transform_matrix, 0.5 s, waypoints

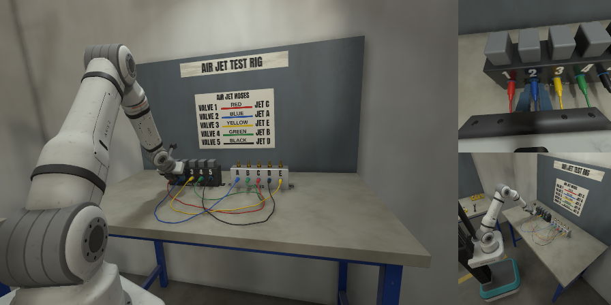R 654 334 51, 71 22 -66, 30 -95 0, 13. Base. Camera -58 -398 370, 82 53 -21, 53 -85 -6
matrix: 0.635 0.297 0.713 0.654 0.195 -0.955 0.224 0.334 0.747 -0.004 -0.665 0.051; gripper: 0.013
base: 0.000 0.000 0.000

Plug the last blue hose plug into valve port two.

matrix: 0.631 0.294 0.718 0.668 0.191 -0.956 0.223 0.338 0.752 -0.004 -0.659 0.050; gripper: 0.000
